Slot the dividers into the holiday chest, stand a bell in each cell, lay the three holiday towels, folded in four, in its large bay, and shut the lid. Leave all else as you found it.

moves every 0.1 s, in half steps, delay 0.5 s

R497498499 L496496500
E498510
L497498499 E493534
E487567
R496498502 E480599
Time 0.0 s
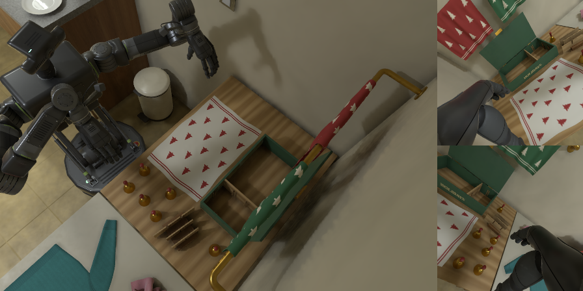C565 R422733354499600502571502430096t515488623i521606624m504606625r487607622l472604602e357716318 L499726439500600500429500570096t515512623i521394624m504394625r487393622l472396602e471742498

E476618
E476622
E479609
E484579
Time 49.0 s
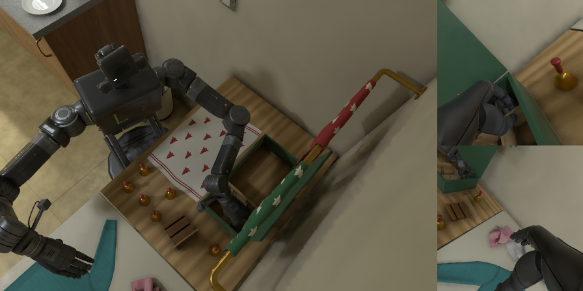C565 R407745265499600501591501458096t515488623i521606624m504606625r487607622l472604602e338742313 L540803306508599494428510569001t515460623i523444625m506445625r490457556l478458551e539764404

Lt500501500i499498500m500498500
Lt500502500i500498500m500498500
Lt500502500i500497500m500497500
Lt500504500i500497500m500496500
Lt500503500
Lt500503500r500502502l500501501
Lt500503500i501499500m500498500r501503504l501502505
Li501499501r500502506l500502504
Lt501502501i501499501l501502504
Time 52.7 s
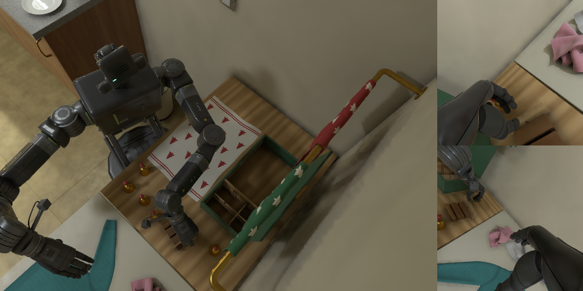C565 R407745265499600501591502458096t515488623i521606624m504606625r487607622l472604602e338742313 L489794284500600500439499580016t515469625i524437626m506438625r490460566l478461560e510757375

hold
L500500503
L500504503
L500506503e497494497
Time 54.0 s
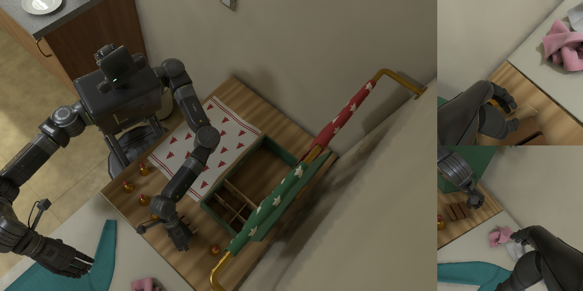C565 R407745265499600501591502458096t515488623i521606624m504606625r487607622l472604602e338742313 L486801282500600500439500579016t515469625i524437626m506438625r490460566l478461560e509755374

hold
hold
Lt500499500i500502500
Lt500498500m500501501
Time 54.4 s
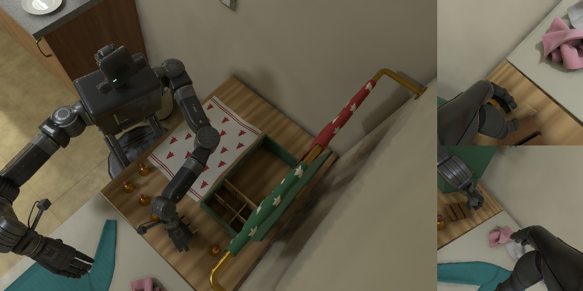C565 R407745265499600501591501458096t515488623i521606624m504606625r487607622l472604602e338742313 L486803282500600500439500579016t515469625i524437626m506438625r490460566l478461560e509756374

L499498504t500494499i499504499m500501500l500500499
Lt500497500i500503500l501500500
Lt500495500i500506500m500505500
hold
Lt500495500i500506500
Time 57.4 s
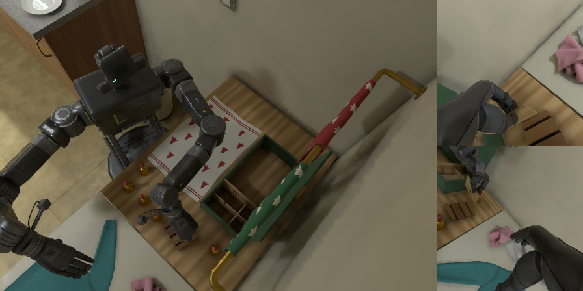C565 R407745265499600501591502458096t515488623i521606624m504606625r487607622l472604602e338742313 L493775289501600500436501577000t515460625i525447626m507445625r490458556l478458551e518739379

L561498555499492496500e543498553
L561500555500494497500
L557502553499494499500
L552508547499494499500
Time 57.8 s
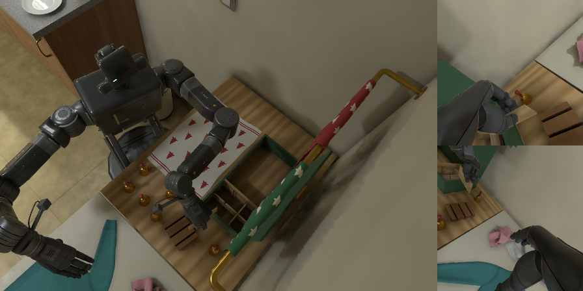C565 R408745265499600501591501458096t515488623i521606624m504606625r487607622l472604602e338742313 L506775300503600498432504573000t515460625i525447626m507445625r490457556l478458551e530740389

L539510537
L525514529
L511512517
L506506509t505476490i495514494
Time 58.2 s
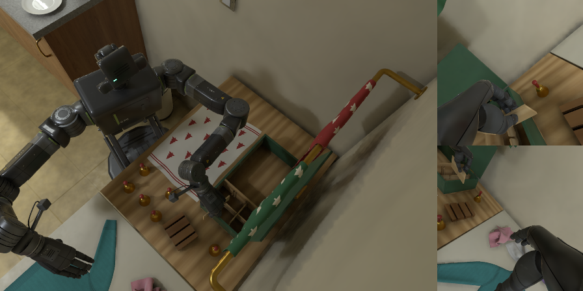C565 R407745265499600501591501458096t515488623i521606624m504606625r487607622l472604602e338742313 L519775311505600497429506570000t516460624i525447626m507445625r490457556l478458551e539740401

hold
hold
L500498503500498500500
L503502500501490504500
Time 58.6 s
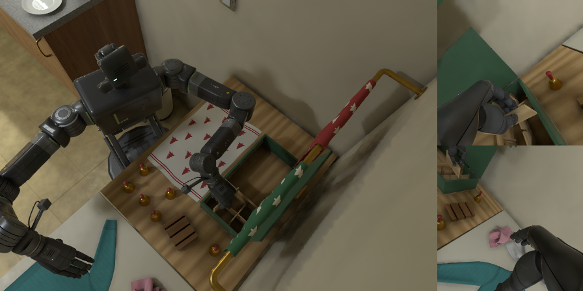C565 R408745265499600501591502458096t515488623i521606624m504606625r487607622l472604602e338742313 L526778318506600496427507568000t516460624i525447626m507445625r490457556l478458551e543743407

L504506499504482507500
L504508499504482507500
hold
L501502501
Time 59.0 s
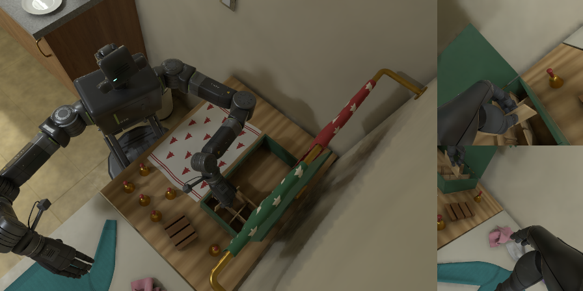C565 R407745265499600501591502458096t515488623i521606624m504606625r487607622l472604602e338742313 L527779318506600496427507568000t516460625i524447626m507445625r490457556l478458551e543743407

L500504503
L500508503
L500510503
L500512503e500500500
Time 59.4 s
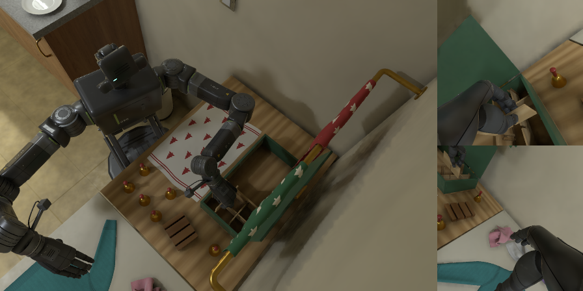C565 R407745265499600501591502458096t515488623i521606624m504606625r487607622l472604602e338742313 L527780318502600499420502560000t516460625i524447626m507445625r490457556l478458551e542743404

L501512504
L501510501
L501510501
L501510501
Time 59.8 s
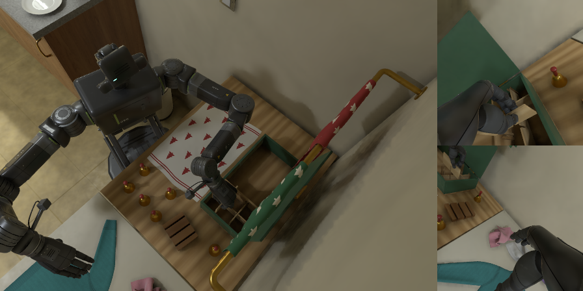C565 R407745265499600501591501458096t515488623i521606624m504606625r487607622l472604602e338742313 L527782318502600499420502560000t516460625i524447626m507445625r490457556l478458551e542744404

L501506504
L501502504
hold
hold
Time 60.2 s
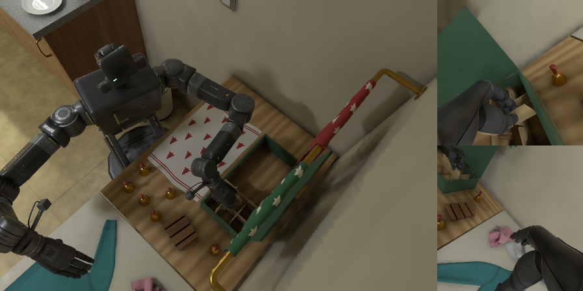C565 R407745265499600501591501458096t515488623i521606624m504606625r487607622l472604602e338742313 L527784317502600499420502560000t516460625i524447626m507445625r490457556l478458551e542745405

hold
L500498503
L500500503
L500502503
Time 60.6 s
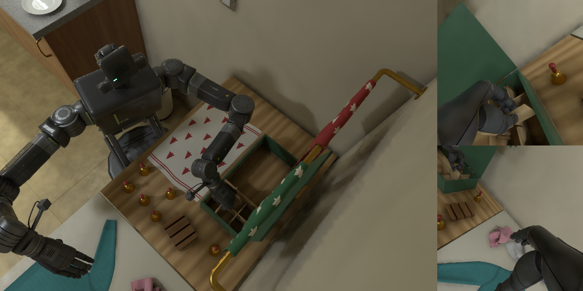C565 R407745265499600501591502458096t515488623i521606624m504606625r487607622l472604602e338742313 L528786318502600499420502560000t516460625i524447626m507445625r490457556l478458551e542745405

L500506503
L500506503
L500508503
L499508501
L499508501
L500508503
L500508503
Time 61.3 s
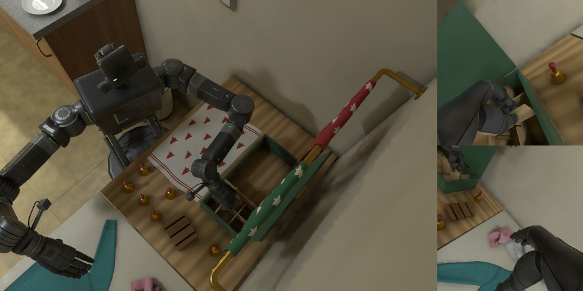C565 R407745265499600501591502458096t515488623i521606624m504606625r487607622l472604602e338742313 L528787318502600499420502560000t516460625i524447626m507445625r490457556l478458551e542746405

L500508503
L500508503
L500510503
L500510503
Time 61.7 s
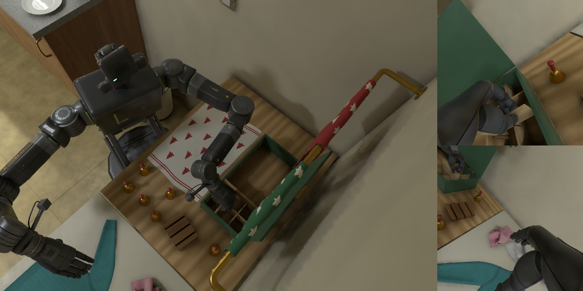C565 R407745265499600501591502458096t515488623i521606624m504606625r487607622l472604602e338742313 L527789317502600499420502560000t516460625i524447626m507445625r490457556l478458551e542747405

L500510503
L500508503
L500508503
L500508503
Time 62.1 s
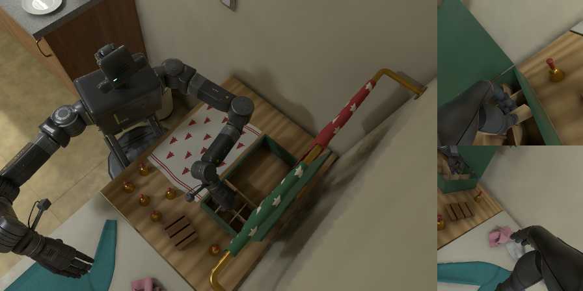C565 R407745265499600501591502458096t515488623i521606624m504606625r487607622l472604602e338742313 L527791318502600499420502560000t516460625i524447626m507445625r490457556l478458551e542749405

L501510501t506476490m498511494
L501510501
L501510501
L500510503
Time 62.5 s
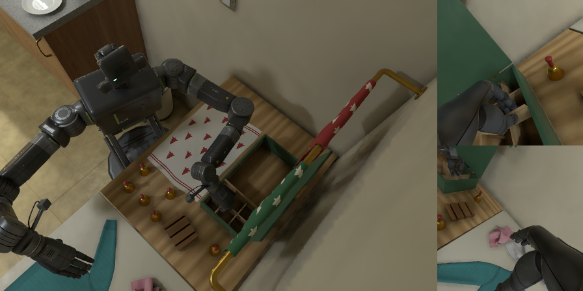C565 R407745265499600501591502458096t515488623i521606624m504606625r487607622l472604602e338742313 L527794318502600499420502560000t516460625i524447626m507445625r490457556l478458551e542750405

L500510503
L501510501500498500500
L501510501
L500510503
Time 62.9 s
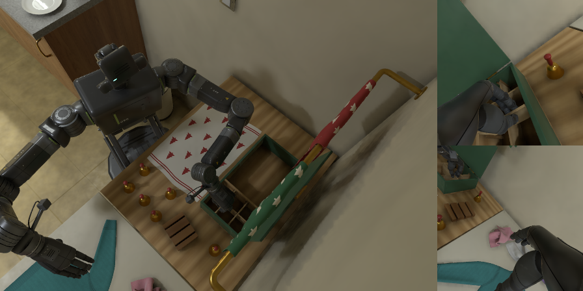C565 R407745265499600501591502458096t515488623i521606624m504606625r487607622l472604602e338742313 L527796317502600499420502560000t516460625i524447626m505445625r490457556l478458551e542751405

L500510503e500500500
L500510503
L500508503
L500508503
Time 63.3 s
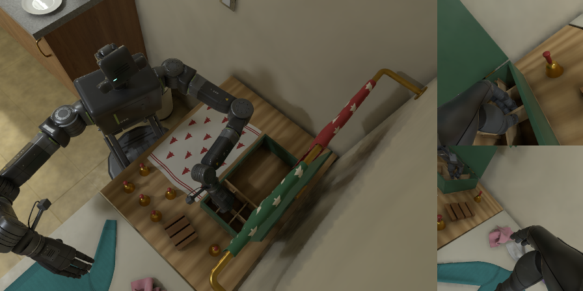C565 R407745265499600501591502458096t515488623i521606624m504606625r487607622l472604602e338742313 L527799317502600499420502560000t516461625i524447626m505445625r490457556l478458551e542753405

L500506503
L500506503
L500506503
L500506503
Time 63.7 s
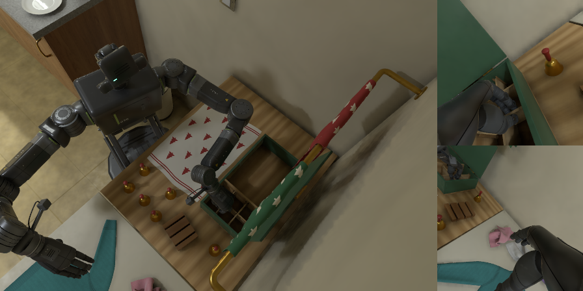C565 R408745265499600501591502458096t515488623i521606624m504606625r487607622l472604602e338742313 L527801317502600499420502560000t516460625i524447626m505445625r490457556l478458551e542753405

L500506503
L501510504
L500498503
hold
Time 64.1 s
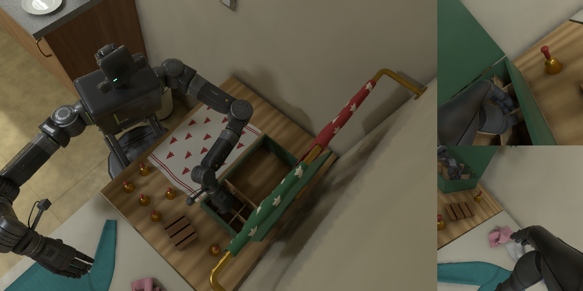C565 R407745265499600501591502458096t515488623i521606624m504606625r487607622l472604602e338742313 L527803317502600499420502560000t516460625i524447626m505445625r490457556l478458551e542754405

hold
hold
Lt505476490m500510495
hold
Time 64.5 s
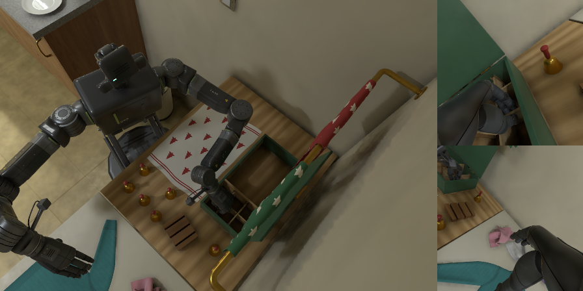C565 R407745265499600501591501458096t515488623i521606624m504606625r487607622l472604602e338742313 L527804317502600499420503560000t516460625i524447626m505445625r490457556l478458551e542754405

Lt504482493i497511495m500507496
Lt501494498i499504499m500503499
Lt500501500i500499500m500499500
Lt500501500i500499500m500499500
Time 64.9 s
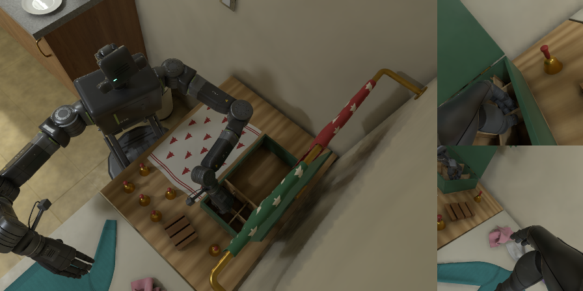C565 R408745265499600501591502458096t515488623i521606624m504606625r487607622l472604602e338742313 L527803317502600499420502560000t516461625i524447626m505445625r490457556l478458551e542754405

Lt500502500i500498500m500498500
Lt501502500i500498500m500498500
Lt501505500i500492500m500494500r500501501l500501501
Lt500506500m500494500r500501502
Lm501496500r500502506l501502505
Lt499502499i499498499m501499500r500501504l501501503
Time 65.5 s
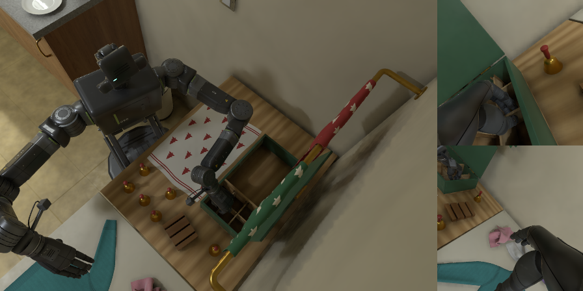C565 R407745265499600501591501458096t515488623i521606624m504606625r487607622l472604602e338742313 L527803318502600499420502560003t515463625i524445626m505444625r490457556l478458551e542754405

Ll501501506
Lr500502503
Lr500502503l500501504
Lr500501503l500500502
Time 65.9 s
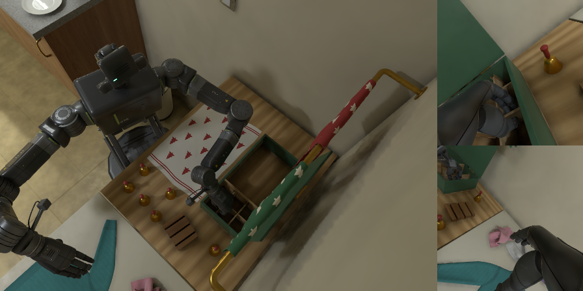C565 R407745265499600501591502458096t515488623i521606624m504606625r487607622l472604602e338742313 L527804318502600499420502559015t516468625i524438626m505438625r490458557l478459552e542754405

Lr500500502l500500501
hold
Lr500499501
Lr500499501
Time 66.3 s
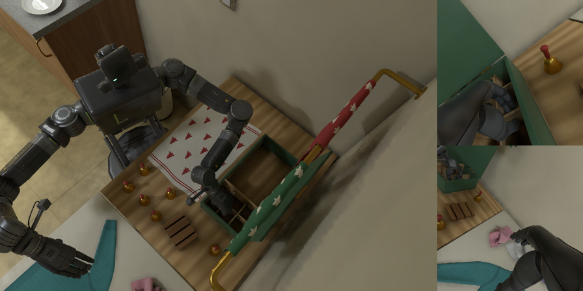C565 R407745265499600501591501458096t515488623i521606624m504606625r487607622l472604602e338742313 L527804318502600499420502559016t515469624i523437625m506437625r490460562l479460558e542754405

L501486504r500499501
L503464503
L503440500
L500422497500502500500
L497424486497506500500t500501500i500499500m500499500
L496438467496512499500e489468480
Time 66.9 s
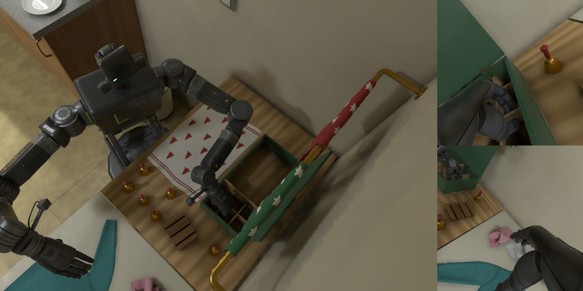C565 R407745265499600501591502458096t515488623i521606624m504606625r487607622l472604602e338742313 L527803318502600499420502560017t515469624i523437625m506437625r490460565l478461559e542754405

L492462446496518496500t500503500i500498500m500497500e481476469
L491480428494524494500m500498500
L490492415494528494500t500503500i500497500m500497500
L492496411492530494500
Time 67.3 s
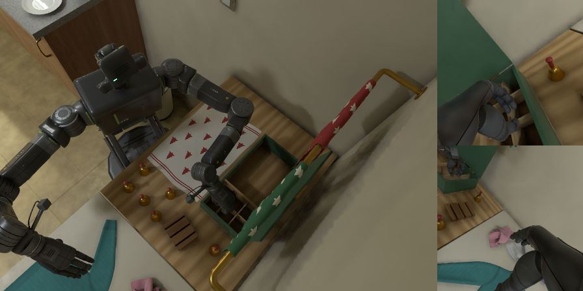C565 R407745265499600501591501458096t515488623i521606624m504606625r487607622l472604602e338742313 L527789316502600498421503561017t515469624i523437625m506437625r490460566l478461559e542748404

L493498412492530494500t500503500i500496500m500497500
L493502415492528494500
L494514428493524496500t500503500m500498500
L494532445493520496500
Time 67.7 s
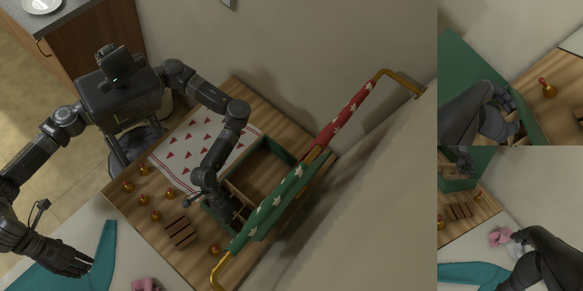C565 R407745265499600501591502458096t515488623i521606624m504606625r487607622l472604602e338742313 L525784301504600495432507573022t515472624i523435625m506435625r490460566l478461559e536745396

L498550463494512497500m500499500e478526480
L500564483496506499500e487530490
L501562496
L499550501
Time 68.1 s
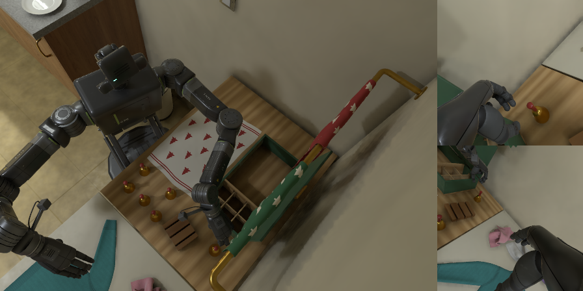C565 R407745265499600501591502458096t515488623i521606624m504606625r487607622l472604602e338742313 L523785283506599490448512584028t515475624i523431625m506432625r490460566l478461559e528747387

L499528501
L500510503
hold
hold
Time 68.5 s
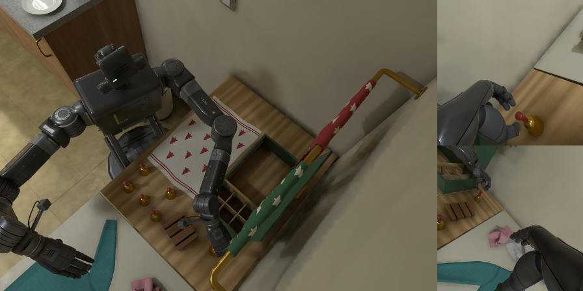C565 R408745265499600501591501458096t515488623i521606624m504606625r487607622l472604602e338742313 L523797278507599487453514587030t514476624i523431625m506431625r490460566l478461559e525753384

hold
L500502503t501496500i500504500m500504500
L499506501i500501500m500502499
Lt500499500m500502500
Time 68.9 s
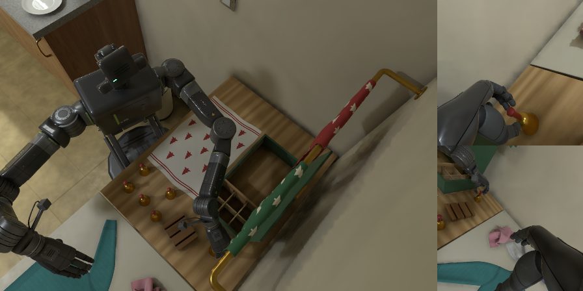C565 R407745265499600501591501458096t515488623i521606624m504606625r487607622l472604602e338742313 L522801277507599487453515587030t514476624i523431625m506431625r490460566l478461559e524755384

Lt500497500i500504500m500505500
Li500504500m500504500
Lm500505500
Lt500497500i500504500m500505500
Li500504500
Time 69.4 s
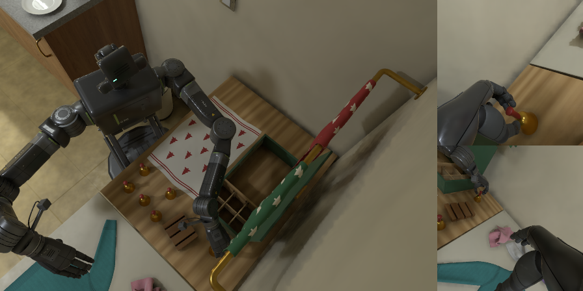C565 R407745265499600501591502458096t515488623i521606624m504606625r487607622l472604602e338742313 L522802277507599487453515587025t515473624i523433625m506433625r490460566l478461559e524756384

Lt500497500i500504500m500505500
Lt500497500i500504500m500505500
Lt500497500i500504500m500505500
Lt500497500i500504500m500505500
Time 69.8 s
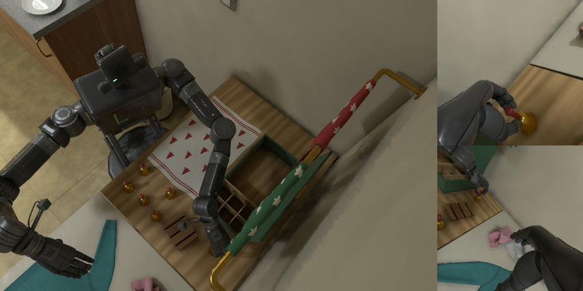C565 R407745265499600501591502458096t515488623i521606624m504606625r487607622l472604602e338742313 L522802277507599487453515587017t515470624i523437625m506439625r490460566l478461559e524756384

Lt500497501i500505500m500503500
Lt500499500i500501500m500502499
Lt500494498i499502499m500503498r500500499l501500499
Lt501489496i499504498m499505497r500500497l501500497
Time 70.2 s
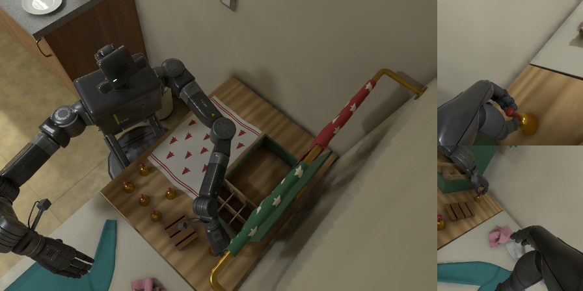C565 R407745265499600501591502458096t515488623i521606624m504606625r487607622l472604602e338742313 L522802277507599487453515587009t515467624i524442625m506445626r490460566l478461559e524756384

Lt501487496i499505498m499506497
Lt501487496i499507498m499507497r500500497
Lm500505498r500500497l500500498
Lt501491497m500503499l500500498
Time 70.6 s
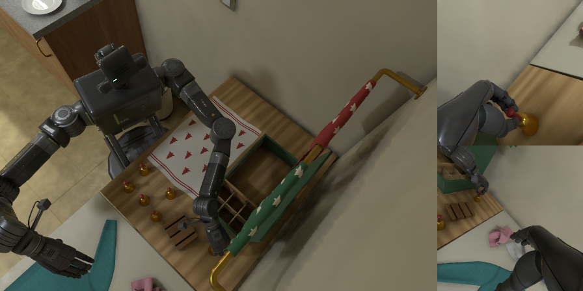C565 R407745265499600501591501458096t515488623i521606624m504606625r487607622l472604602e338742313 L522802277507599487453515587007t515466625i524444626m506446626r490460566l479461559e524756384

Lr500500497l500500498
L499486504i498507497r500500497l500499498
L499466504t500492498i498506498m500502500l500499498
L499442504r500499498l500499498
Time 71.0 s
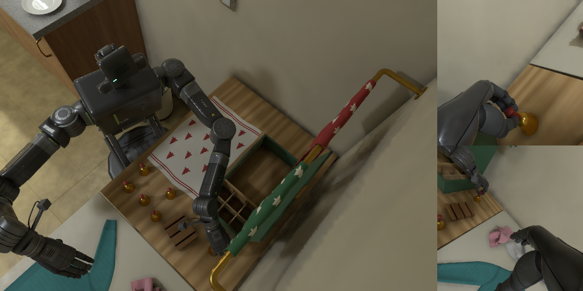C565 R407745265499600501591502458096t515488623i521606624m504606625r487607622l472604602e338742313 L522802277507599487453515587003t516464624i524443626m506449625r490460562l479461556e524756384

L499424504m500501499l500499498
L499414504t500491497i499507497m500502498r499499498e499456496
L501414504t500489496i499508497r499499499e496452496
L507422510500498500500t501488496m500503499l500499499
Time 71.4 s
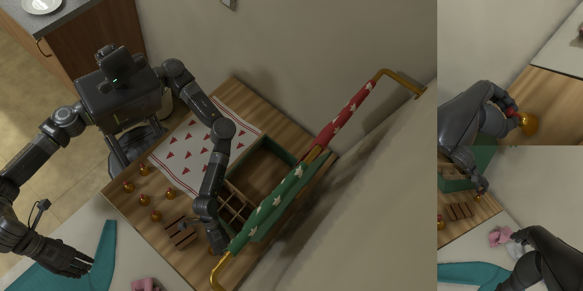C565 R408745265499600501591502458096t515488623i521606624m504606625r487607622l472604602e338742313 L522799277507599487453515587003t516465624i524444626m506449625r490460559l479460553e525754384

L512432519500494500500r500498499
L525448532500488500500
L537462544500482500500
L547476554500476500500
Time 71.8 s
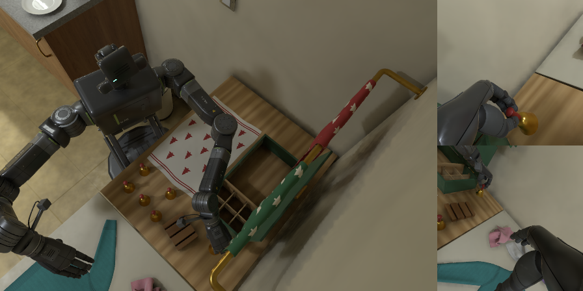C565 R407745265499600501591502458096t515488623i521606624m504606625r487607622l472604602e338742313 L522783278507599487453515587003t515464624i524444625m506449625r490459557l478459551e525746384

L553486560500474500500
L556496560500474500500e532494539
L554504559500474500500e529496536
L547512552501476501500e522502529
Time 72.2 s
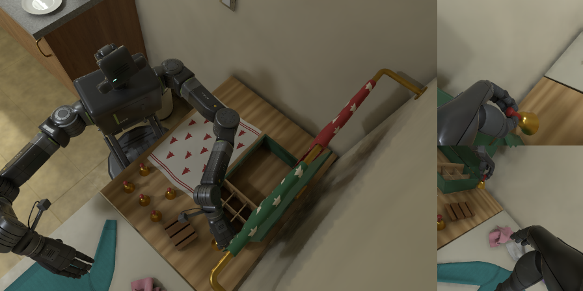C565 R407745265499600501591502458096t515488623i521606624m504606625r487607622l472604602e338742313 L527772283508599487446515583003t515464624i524444625m506449625r490457556l478458551e528741388

L538518542501482501500
L525522529500488500500i497509496
L511526514
L503522506
